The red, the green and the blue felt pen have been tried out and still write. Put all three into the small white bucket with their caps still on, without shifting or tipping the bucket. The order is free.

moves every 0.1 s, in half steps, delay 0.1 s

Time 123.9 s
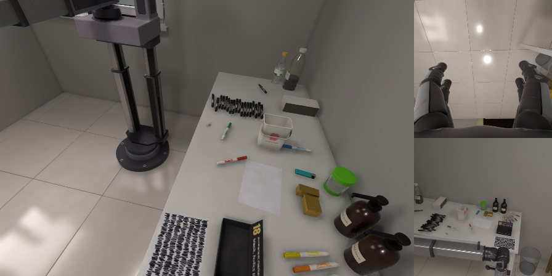C543 R349601323500600500598500479126t518426647i518574647m482574647r482426647e351539347

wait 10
R508500498499502497500t500506500i500494500m500494500r500506500
R521500497499502494500t500512500i500489500m500489500r500511500
R540500493497504493500t500511500i500489500m500489500r500511500
R559498490495506490500t500509499i500490499m500490499r500510499
R579498489495508485500t500506500i500489500m500489500r500511500
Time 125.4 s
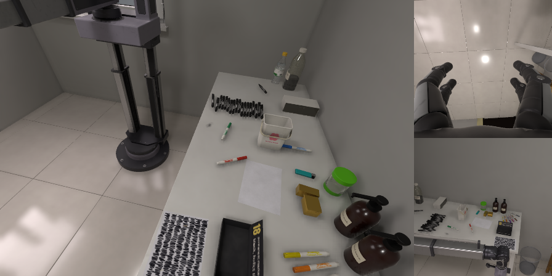C543 R355601322504600498597496477108t518438647i518562647m482562647r482438647e354539347

R597496489496512481500t500505500i500489500m500489500r500511500
R614494489496514476500t500505500i500488500m500488500r500512500
R629490492496514473500t500507500i500489498m500489498r500511498
R631488496497516475500t500508500i500489493m500489493r500511493
R633486500500516474500t500508500i500488487m500488487r500512487
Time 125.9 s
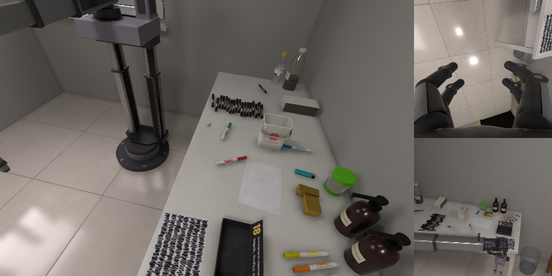C543 R387599319525597493590475465077t518449647i518542644m482542644r482458644e372539349

R630486505503516476500t500509497i500488486m500488486r500512486
R632484509504516474500t500509494i500489491m500489491r500511491
R633482514506516475500t500509490i500489496m500489496r500511496
R629484518510516478500t500511487i500491499m500491499r500509499
R630484524511516479500t500511490
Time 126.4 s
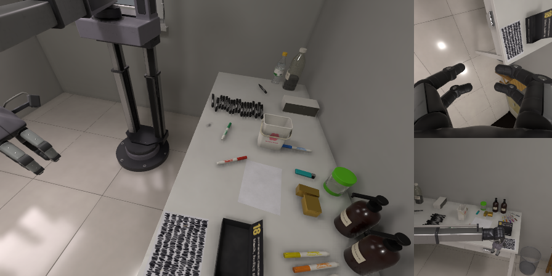C543 R422595323543590493577459451043t518465636i518525631m482525631r482475631e394539352

R629482528512514481500t500509495
R625484535514514483500t500507498
R624484539515516484500t500503500
R627486543517516485500t500500498i500496498m500496498r500504498
R624486548519516486500t500502500i500500499m500500499r500500499
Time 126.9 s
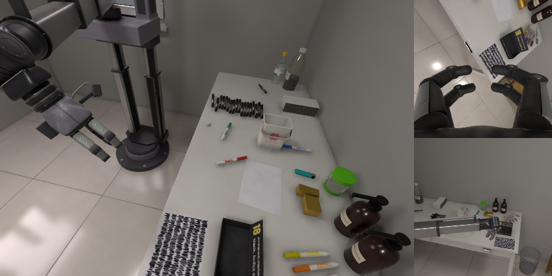C543 R457591333555583497562457435030t518475631i518521630m482521630r482479630e417539358

R620486553522516488500t500503499i500498499m500498499r500502499
R620488558523514491500t500503501i500502501m500502501r500498501
R617490563523514493500
R614492566525516495500
R613492572524516496500
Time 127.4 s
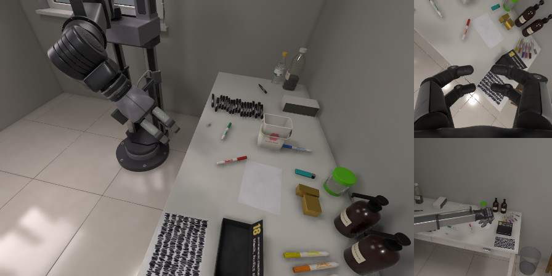C543 R488588349561579506549468419028t518478631i518521630m482521630r482479630e442539369

R611494576524514499500
R606496580526514500500
R605496584527516503500
R594498579524514503500
R581498573521512504500
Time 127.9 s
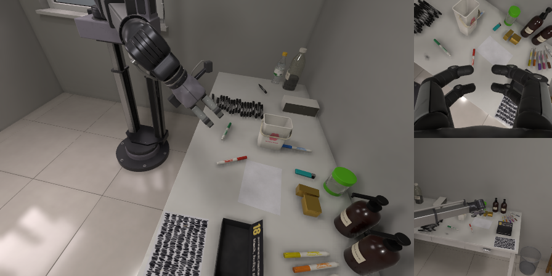C543 R513587368562577514538486408028t518478631i518522631m482522631r482478630e461539380

R566498561517510504500
R548498547512508503500
R533498533511506502500
R519500519
R510500511
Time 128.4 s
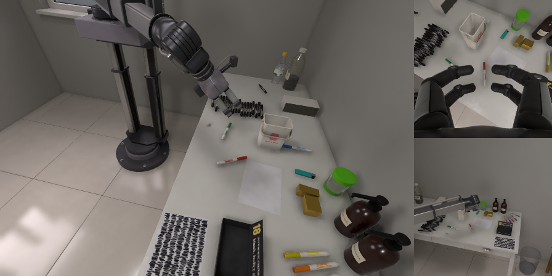C543 R527587382561577519531500405028t518478631i518522631m482522631r482478630e476539391

hold
hold
hold
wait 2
R498504499
R498514499e499514497
